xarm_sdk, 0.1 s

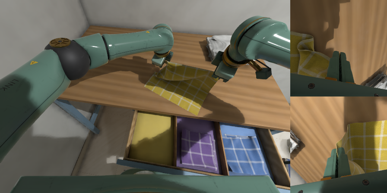R 500 -282 930, 35 -15 -92, -78 49 -38, 2. L 655 -92 864, 48 -17 -86, 73 -46 50, 2. Base. Head 0 57. Camera 172 0 1274, 54 0 -84, 0 -100 0
right.set_servo_cartesian([499.6, -282.4, 929.6, -157.8, 2.9, -121.0])
right.set_gripper_position(14)
left.set_servo_cartesian([655.5, -91.6, 863.7, 150.0, -5.8, 60.9])
left.set_gripper_position(14)
base.move(0.0, 0.0, 0.0)
head.move(-0.1, 57.1)

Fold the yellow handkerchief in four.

right.set_servo_cartesian([485.5, -274.4, 924.4, -157.2, 2.8, -121.0])
right.set_gripper_position(0)
left.set_servo_cartesian([640.8, -83.8, 857.3, 149.0, -5.7, 61.0])
left.set_gripper_position(0)
base.move(0.0, 0.1, 0.0)
